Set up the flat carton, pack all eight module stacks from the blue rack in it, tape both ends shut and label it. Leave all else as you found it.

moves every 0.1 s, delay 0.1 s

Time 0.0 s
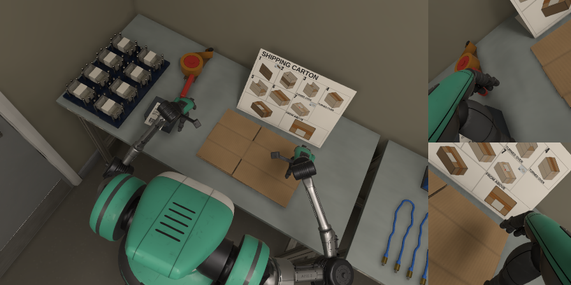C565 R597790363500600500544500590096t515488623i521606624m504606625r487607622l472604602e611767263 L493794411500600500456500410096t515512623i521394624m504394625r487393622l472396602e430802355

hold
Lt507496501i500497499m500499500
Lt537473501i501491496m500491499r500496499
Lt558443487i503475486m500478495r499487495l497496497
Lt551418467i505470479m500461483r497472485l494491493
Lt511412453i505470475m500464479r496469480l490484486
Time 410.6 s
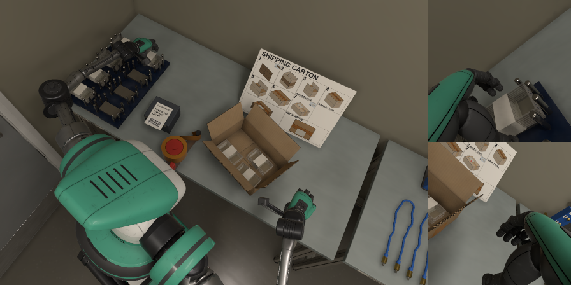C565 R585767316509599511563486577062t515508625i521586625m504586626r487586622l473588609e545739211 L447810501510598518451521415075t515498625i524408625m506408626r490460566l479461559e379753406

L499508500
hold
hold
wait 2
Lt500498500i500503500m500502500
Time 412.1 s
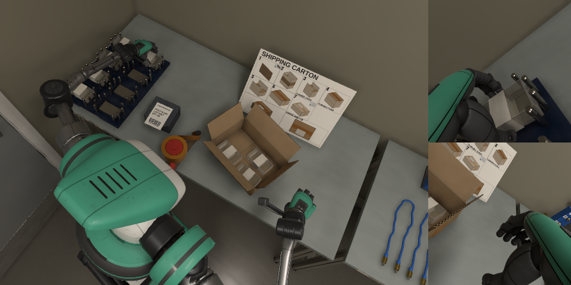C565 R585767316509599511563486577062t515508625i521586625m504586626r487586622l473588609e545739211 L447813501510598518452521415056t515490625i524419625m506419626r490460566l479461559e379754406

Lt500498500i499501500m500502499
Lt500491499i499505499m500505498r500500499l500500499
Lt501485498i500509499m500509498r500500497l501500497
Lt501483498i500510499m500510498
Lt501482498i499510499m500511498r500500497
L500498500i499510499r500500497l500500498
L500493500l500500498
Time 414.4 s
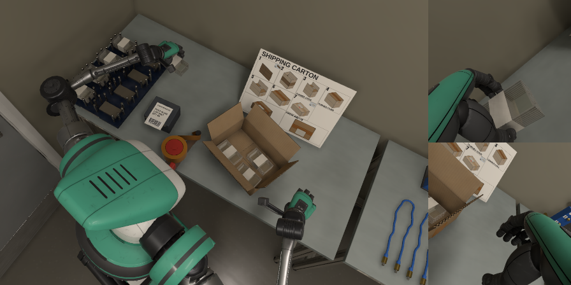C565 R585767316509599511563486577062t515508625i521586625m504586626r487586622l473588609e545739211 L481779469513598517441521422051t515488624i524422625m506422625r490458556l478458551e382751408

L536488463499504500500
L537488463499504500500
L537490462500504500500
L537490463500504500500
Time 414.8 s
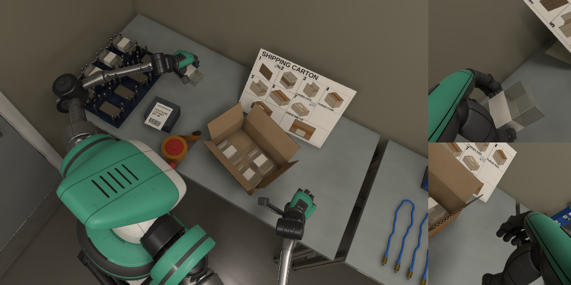C565 R585767316509599511563486577062t515508625i521586625m504586626r487586622l473588609e545740211 L494775455513598516437521425051t515488624i524422625m506422625r490458556l478458551e391753412

L537491464500504500500
L537492464500504500500
L537493463500504500500e537501506
L537492463500504500500
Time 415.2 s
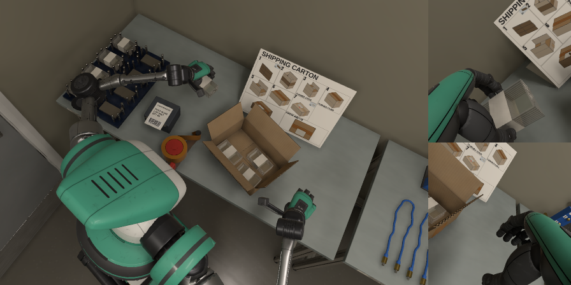C565 R585767316509599511563486577062t515508625i521586625m504586626r487586622l473588609e545740211 L509772440514598515433521428051t515488624i524422625m506422625r490458556l478458551e404756416

L534492466500504500500
L522497478
hold
L500499500
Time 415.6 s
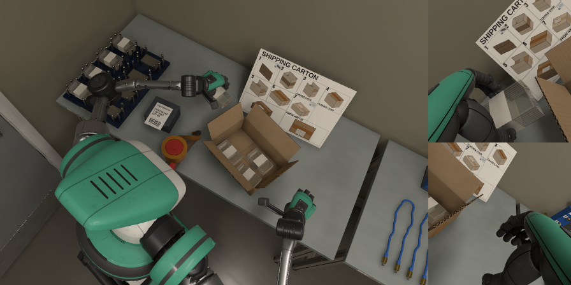C565 R585767316509599511563486577062t515508625i521586625m504586626r487586622l473588609e545739211 L523769427514598515430521432051t515488624i524422625m506422625r490458556l478458551e419756417

hold
hold
hold
L516499485500502500500
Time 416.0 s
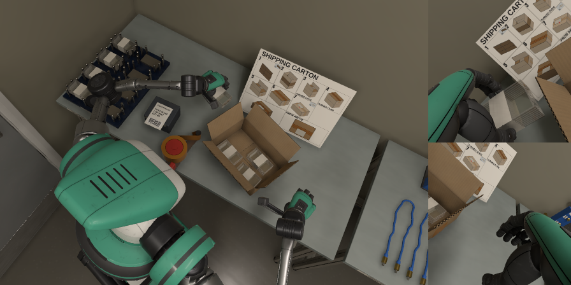C565 R584767316509599511563486577062t515508625i521586625m504586626r487586622l473588609e545739211 L522769427515598515430521432051t515488624i524422625m506422625r490458556l478458551e419756417

L531499471500504500500
L536500464500504500500
L532501466e535498495
L530502468
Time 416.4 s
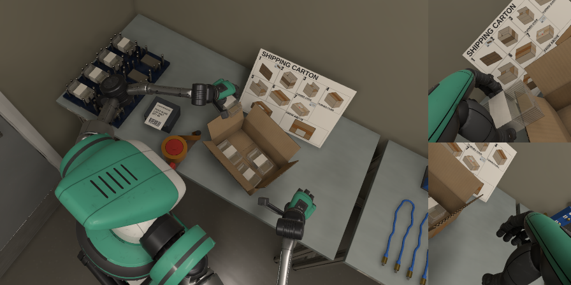C565 R585767316509599511563486577062t515508625i521586625m504586626r487586622l473588609e545739211 L532769418515598514427520435051t515488624i524422625m506422625r490458556l478458551e429757416

L529503469500501499500
L529505469
L528506471500501500500
L525511474500502500500
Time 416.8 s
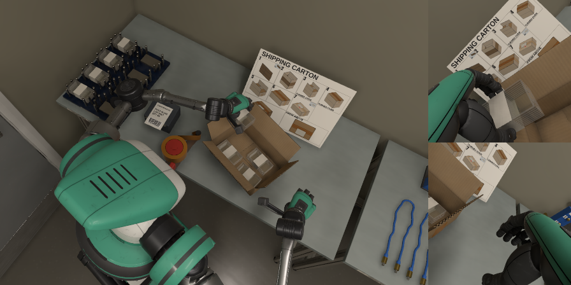C565 R584767316509599511563486577062t515508625i521586625m504586626r487586622l473588609e545739211 L545770405516598513427521435051t515488624i524422625m506422625r490458556l478458551e444757413

L521517479e519503491
L512525489
L505531499
L501534504
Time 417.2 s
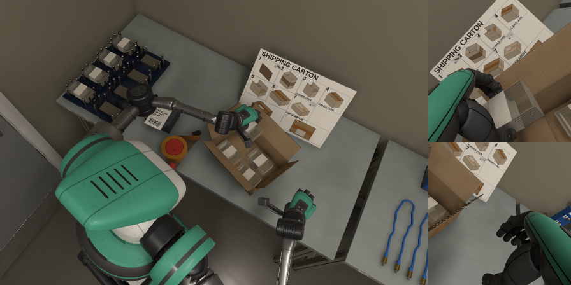C565 R585767316509599511563486577062t515508625i521586625m504586626r487586622l473588609e545739211 L554779396516598513425520436051t515488624i524422625m506422625r490458556l478458551e452758409

L501534504
L500533502
L499532500
L499531500e495510499
